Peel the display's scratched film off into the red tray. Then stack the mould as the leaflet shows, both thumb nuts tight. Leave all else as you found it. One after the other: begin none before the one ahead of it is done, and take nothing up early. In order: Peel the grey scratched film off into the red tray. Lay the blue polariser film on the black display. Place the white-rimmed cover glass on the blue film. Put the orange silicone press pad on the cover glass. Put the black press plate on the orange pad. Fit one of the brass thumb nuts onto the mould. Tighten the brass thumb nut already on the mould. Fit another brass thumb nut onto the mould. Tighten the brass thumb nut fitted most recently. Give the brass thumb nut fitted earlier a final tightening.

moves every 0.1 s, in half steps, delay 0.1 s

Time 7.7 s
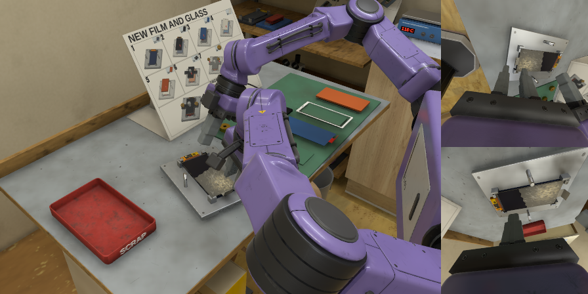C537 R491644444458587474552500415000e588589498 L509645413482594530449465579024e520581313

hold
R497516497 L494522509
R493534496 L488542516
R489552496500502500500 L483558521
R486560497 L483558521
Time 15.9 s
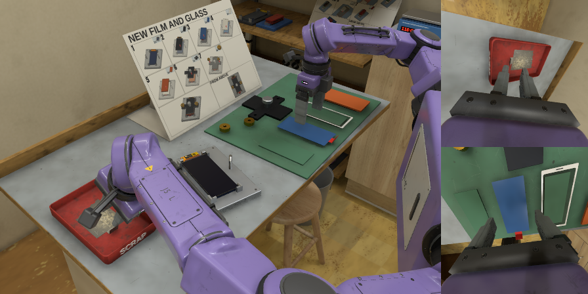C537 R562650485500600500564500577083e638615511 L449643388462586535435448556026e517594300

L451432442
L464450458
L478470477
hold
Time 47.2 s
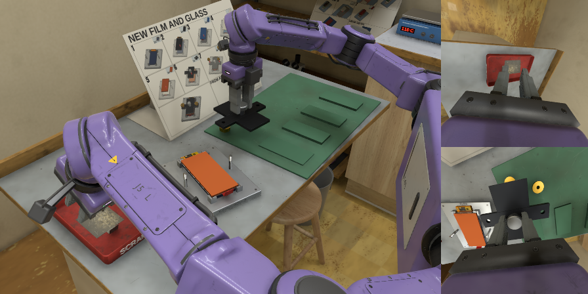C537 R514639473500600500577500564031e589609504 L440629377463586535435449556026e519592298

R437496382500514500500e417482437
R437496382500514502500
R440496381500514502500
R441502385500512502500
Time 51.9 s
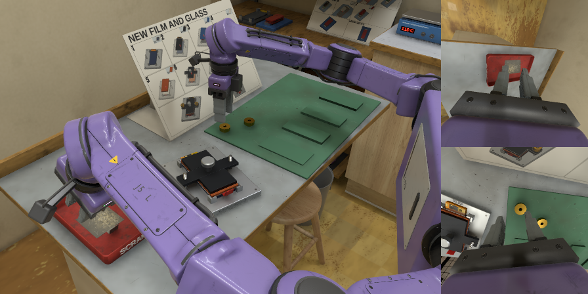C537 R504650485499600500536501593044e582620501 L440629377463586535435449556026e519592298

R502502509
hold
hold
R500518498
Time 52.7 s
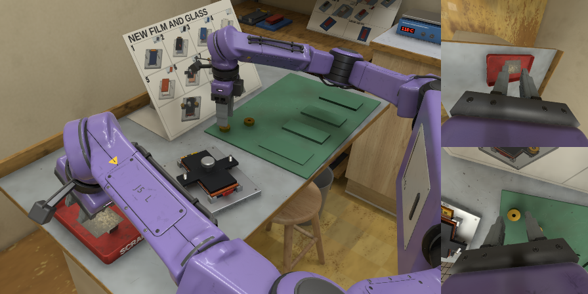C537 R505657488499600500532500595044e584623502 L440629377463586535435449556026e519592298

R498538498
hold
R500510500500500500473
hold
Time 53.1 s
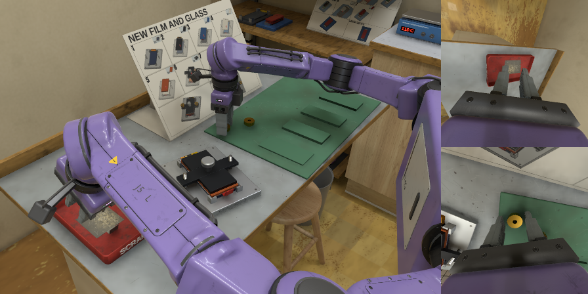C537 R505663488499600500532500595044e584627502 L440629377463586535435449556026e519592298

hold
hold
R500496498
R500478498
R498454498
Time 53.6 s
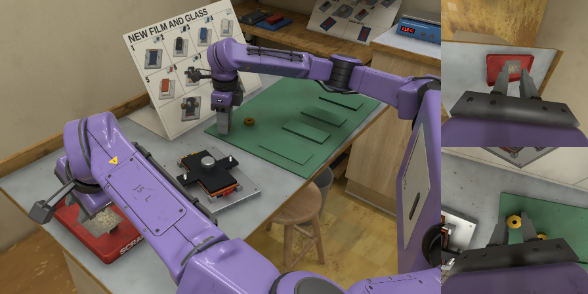C537 R505663488499600500532500595029e584627502 L440629377463586535435449556026e519592298

R497428493500498500500
R495412485500492498500e479452491
R486410462500476498500
R475424435500458500500
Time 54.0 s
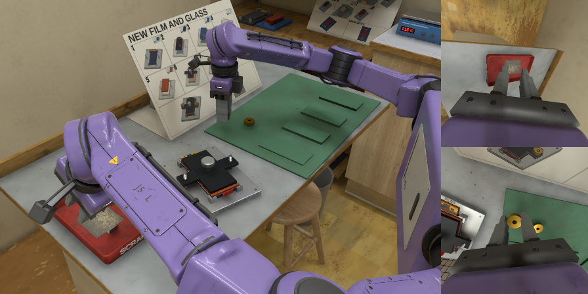C537 R504651486500600500529500596029e583621501 L440629377463586535435449556026e519592298

R462448408500442500500
R458474393500432500500e439474450
R453492384500428500500e438480444
R452500381500426500500e438492436
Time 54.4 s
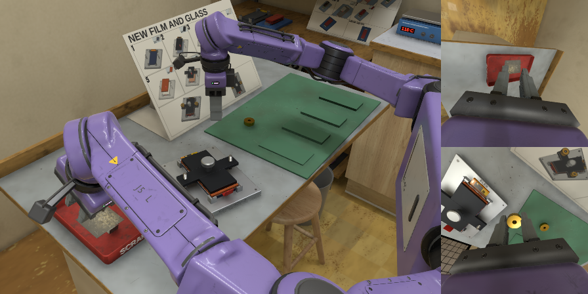C537 R498642471500600500495500600029e574615495 L440629377463586535435449556026e519593298

R452502381500426502500e439496432
R453500384498426502500e440496426
R453500384498426502500e442498418
R453504384498426502500e444508408
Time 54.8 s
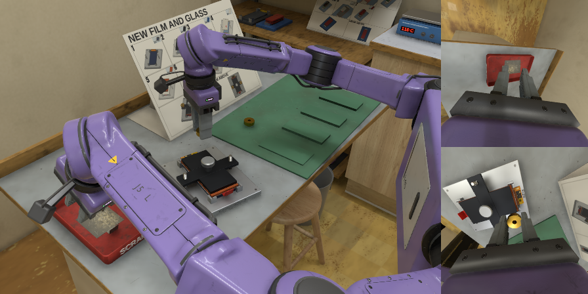C537 R489642450501600500453500588029e563613483 L440629377463586535435449556026e519592298

R454510388500428502500e447514403
R459516397500434502500e455518404
R471528424500454502500
R483536455500472502500
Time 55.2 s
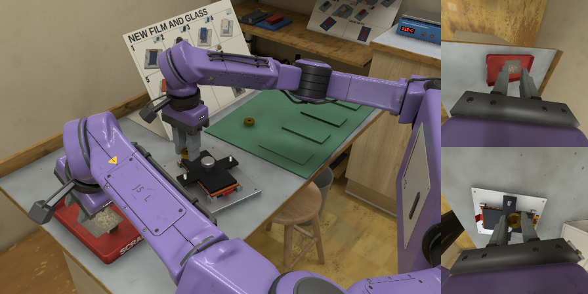C537 R481644431501600500421501561029e554614466 L440629377463586535435449556026e519592298

R494528482
R499516496
hold
hold
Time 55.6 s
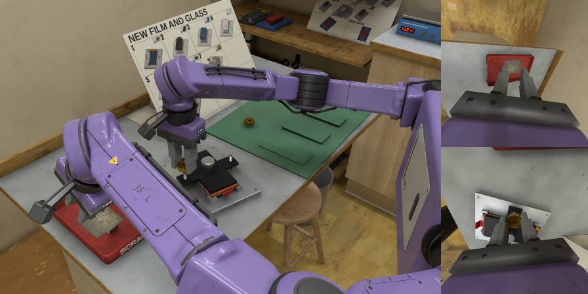C537 R479648428500600499416500555029e552618462 L440629377463586535435449556026e519592298

hold
R500506500
R500512500
R500518500
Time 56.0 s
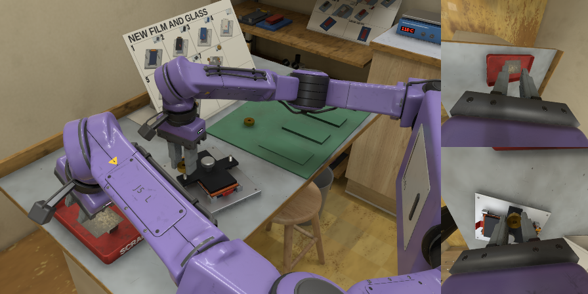C537 R479649427500600499416500555029e552618462 L440629377463586535435449556026e519592298

R500520500
R502522500
R502522500
R500514500
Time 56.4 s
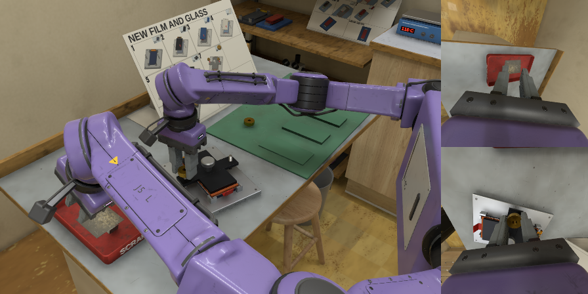C537 R480653427500600500416500555029e553620462 L440629377463586535435449556026e519592298

R500506500500508500500
R500502500500546500500e498496500
R500502500500588500500e499488504
R500502500500618500500e502480509
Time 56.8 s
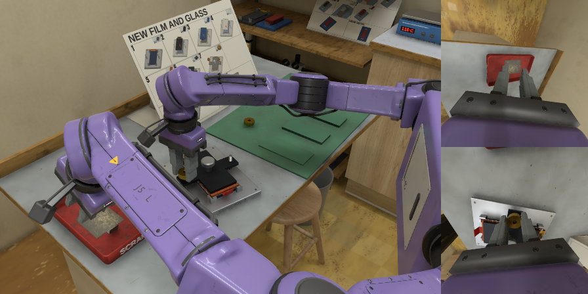C537 R480653428500600500425500566029e553620463 L440629377463586535435449556026e519592298

R500502500500630500500e502474511
R500502500500634500500e504470509
R502502498500634500500e502470509
R502502498500634500500e503472507
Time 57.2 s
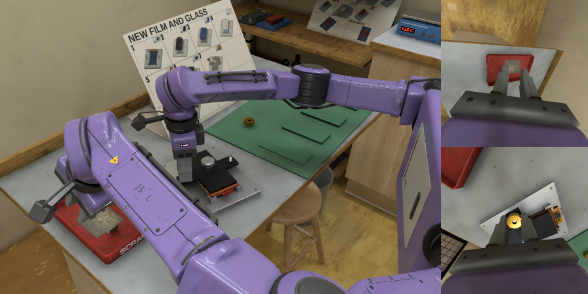C537 R481654428499600500492500600029e553616464 L440629377463586535435449556026e519592298

R502502498500634500500e501472504
R502502498500634500500e502472502
R502502498500634500500e503470503
R502502498500634500500e504470501
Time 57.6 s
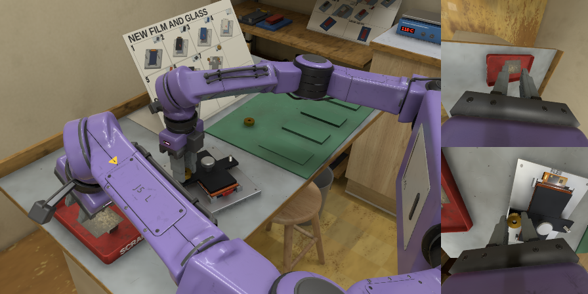C537 R481654427499600500566500575029e554611465 L440629377463586535435449556026e519592298

R502502498500634500500e504470501
R502502498500634500500e504470499
R502500498500634500500e504470499
R502500498500634500500e505470497
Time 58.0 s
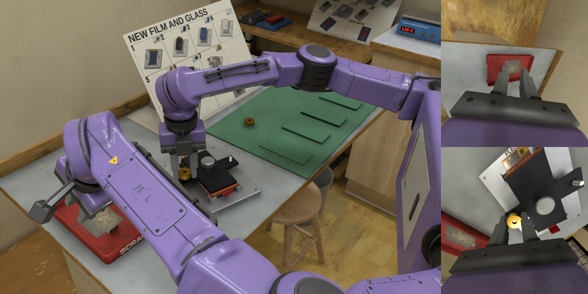C537 R481654426500600501600500504029e554606465 L440629377463586535435449556026e519592298

R500500498500634500500e503470495
R500500498500634500500e504470493
R500502498500634500500e504470491
R500500498500634500500e506468491
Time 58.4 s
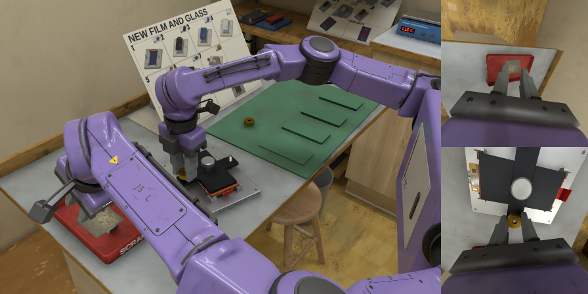C537 R481654426500600501572500431029e555601464 L440629377463586535435449556026e519592298

R500500498500634500500e506470489
R500500498500634500500e507470487
R500500498500634500500e505470485
R500500498500634500500e505470485
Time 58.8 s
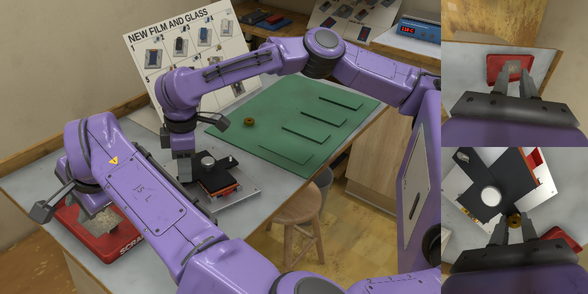C537 R480654425501600500501500400029e556596463 L440629377463586535435449556026e519592298

R500500498500634500500e506470483
R500502498500634500500e506472481
R500502498500628500500e504474480
R500502498500590500500e503484486
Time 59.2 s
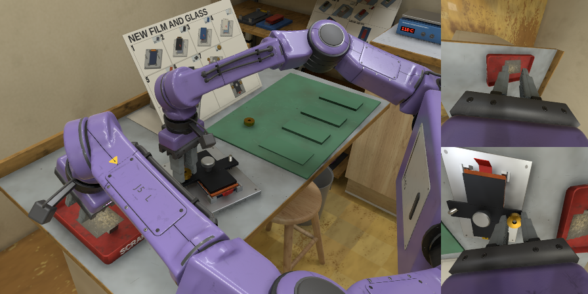C537 R479654426501600500429500430029e557590460 L440629377463586535435449556026e519592298

R500502498500548500500
hold
hold
hold
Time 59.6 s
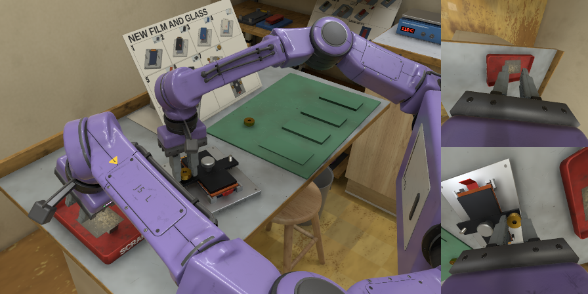C537 R479654426501600500411500455029e558588458 L440629377463586535435449556026e519592298

hold
R500502498500498500514
R500502498500498500512
hold
hold
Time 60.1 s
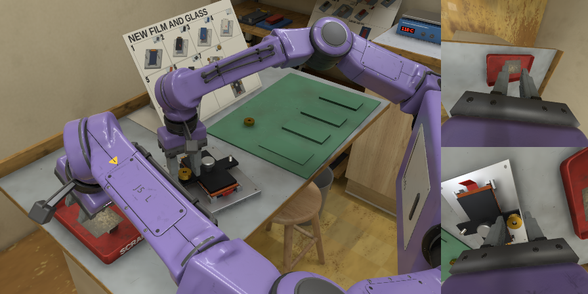C537 R479654426501600500411500455041e557588458 L440629377463586535435449556026e519592298

R500498502500476500500
R500498502500434500500
R500498500500398500500e495520515
R500500500500378500500e494526519
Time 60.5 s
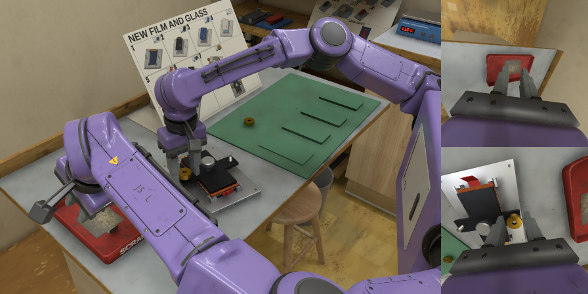C537 R479654426501600500418500443041e557589458 L440629377463586535435449556026e519592298

R502500502500372500500e494530519
R502500502500370500500e494530517
R502500502500370500500e495530515
R500500500500372500500e495528513
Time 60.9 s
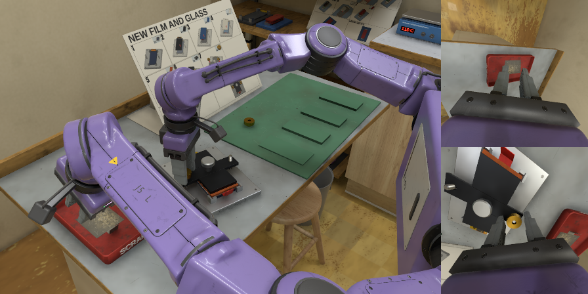C537 R480654425501600500479500402041e556594462 L440629377463586535435449556026e519592298

R500500500500372500500e496528511
R500500500500370500500e496528511
R500500502500370500500e496530509
R500500502500370500500e496530509
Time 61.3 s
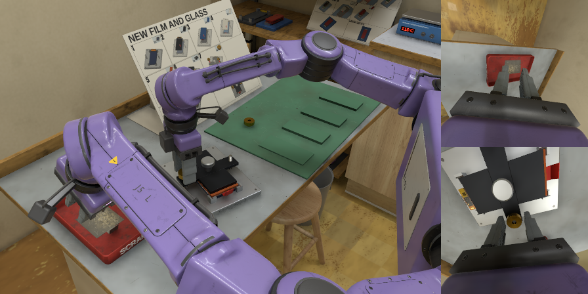C537 R481654425500600500553500415041e556599464 L440629377463586535435449556026e519592298

R500500500500370500500e496530507
R500500500500370500500e495530505
R500502500500370500500e497530503
R500502500500372500500e499530504
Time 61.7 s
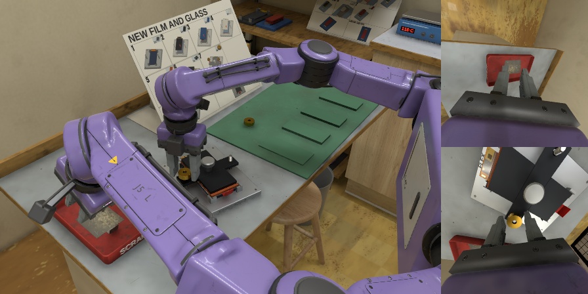C537 R481654426500600500597500477041e555604465 L440629377463586535435449556026e519592298

R500500500500372500500e498530502
R502500500500370500500e498530502
R502500498500370500500e496530499
R500500500500370500500e498528498
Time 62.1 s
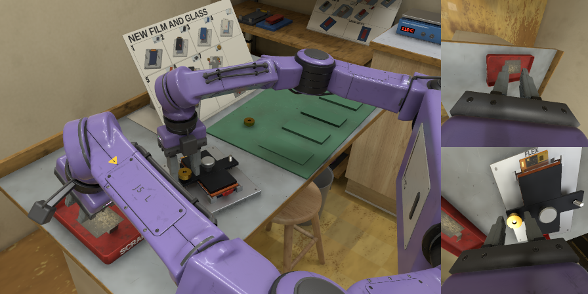C537 R482654427500600500586500552041e554609465 L440629377463586535435449556026e519592298

R498498498500370500500e499528496
R500498500500370500500e497528495
R500498498500370500500e499528496
R502500500500370500500e497528495
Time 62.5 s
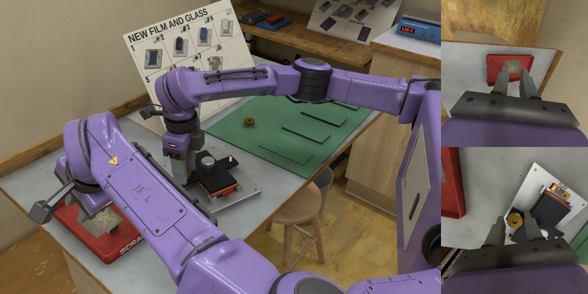C537 R481654427500600500524500597041e553614465 L440629377463586535435449556026e519592298

R500500500500394500500e497524495
R500500500500436500500
hold
hold
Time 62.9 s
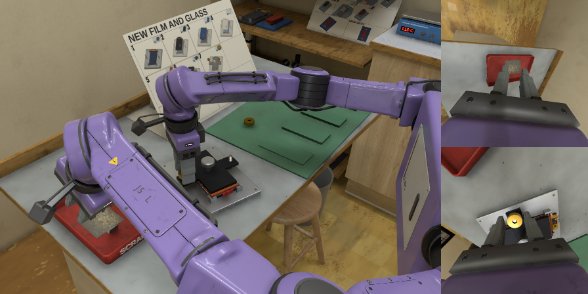C537 R480654428500600500461500592041e553618464 L440629377463586535435449556026e519593298

hold
hold
R500500500500500500476
hold
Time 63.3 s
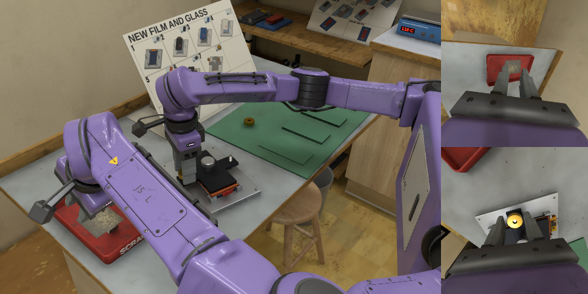C537 R480654428500600500459500591040e553618464 L440629377463586535435449556026e519593298

hold
hold
R500500498500524500500
R500500498500566500500
R500500498500606500500e502478509
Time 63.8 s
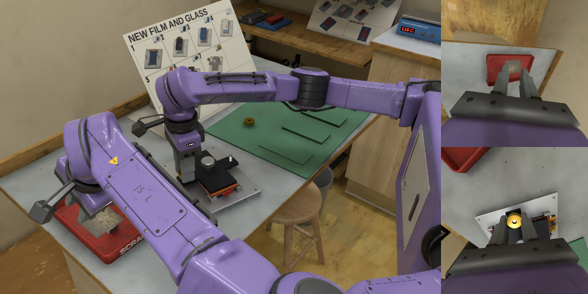C537 R480654428500600500461500592029e553618464 L440629377463586535435449556026e519593298

R500500500500626500500e504476509 Le498496502
R500500500500632500500e505476507
R500500500500634500500e505474505
R500500500500634500500e505472505
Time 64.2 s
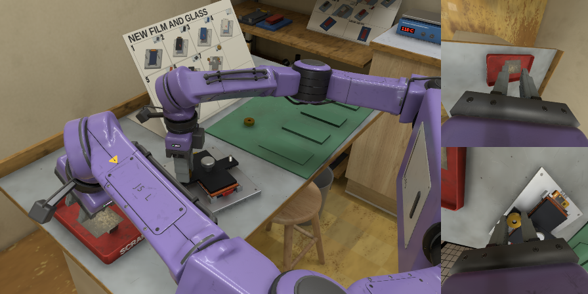C537 R481654428500600500527500596029e553613465 L440629377463586535435449556026e519592298

R500502500500634500500e505470503
R500502500500634500500e505470503
R500502500500634500500e504470501
R500502498502634500500e504470499
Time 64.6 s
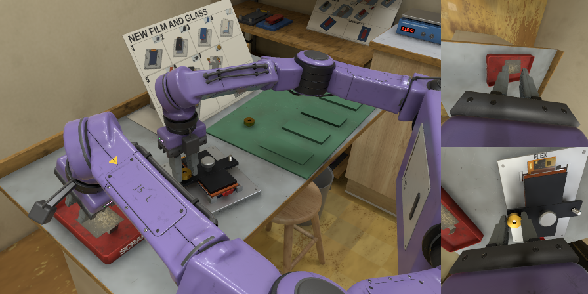C537 R482654427500600500588500547029e554608465 L440629377463586535435449556026e519592298

R500502498502634500500e505470497
R500502498500634500500e505470497
R502502500500634500500e505470495 L500500500
R502500500500634500500e506470493
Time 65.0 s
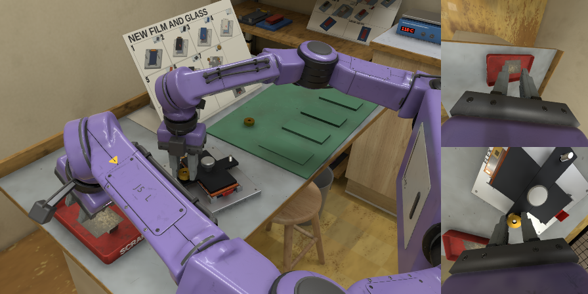C537 R481654426500600501595500469029e555603465 L440629377463586535435449556026e519592298

R502500500500634500500e506472493
R502500498500634500500e504470491
R502500498500634500500e504470489
R502500498500634500500e505470487
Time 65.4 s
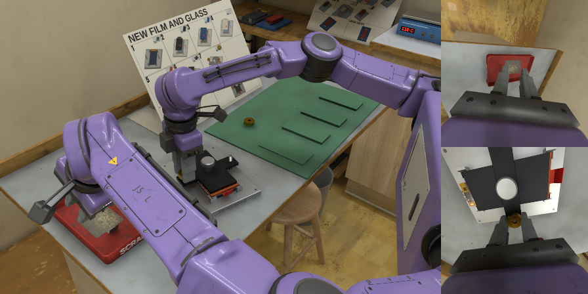C537 R480654425500600500544500410029e556598464 L440629377463586535435449556026e519592298

R502500498500634500500e505470485
R502500498500634500500e506470483
R502500498500634500500e504470482
R502500498500634500500e504472480
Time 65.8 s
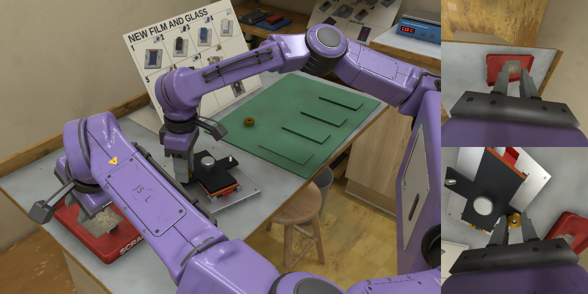C537 R480654426500600500466500406029e557593461 L440629377463586535435449556026e519593298

R502500498500634500500e504472480
R502500498500634500500e505474477
R502500498500634500500e505474477
R502500500500610500500e505478478
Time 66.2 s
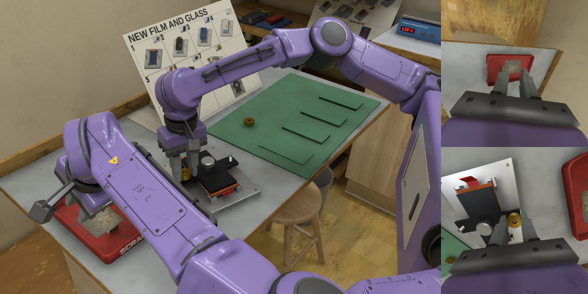C537 R479654426500600500408500460029e558588458 L440629377463586535435449556026e519592298

R502500500500568500500e501486488
hold
hold
hold
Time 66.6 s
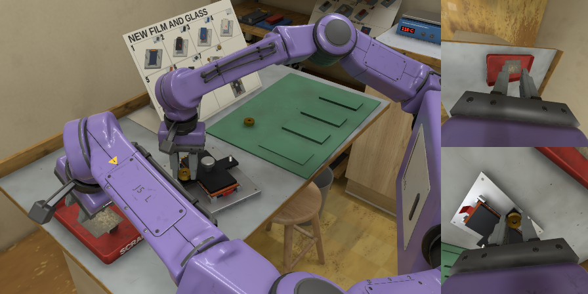C537 R479654427500600500400500508029e558585455 L440629377463586535435449556026e519592298

hold
R502500498500500500515
R502500498500500500512
R500500500
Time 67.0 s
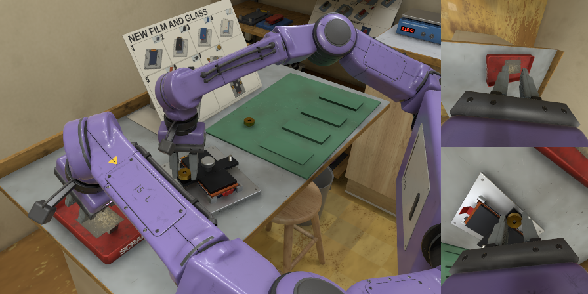C537 R479654427500600500400500509044e558585455 L440629377463586535435449556026e519592298

hold
R500500500500476500500
R500500500500434500500
R500498500500396500500e494522519
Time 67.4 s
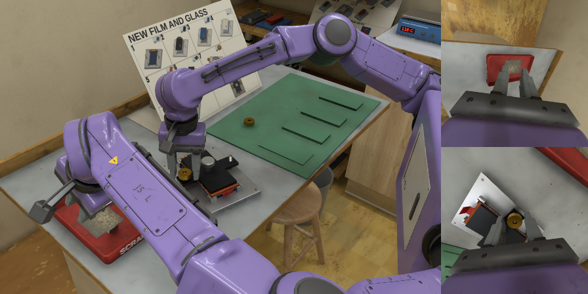C537 R479654427500600500400500506041e558585455 L440629377463586535435449556026e519592298

R500500500500376500500e493528523
R500500502500370500500e493530523
R502500500500368500500e493528521
R502500500500368500500e494528519
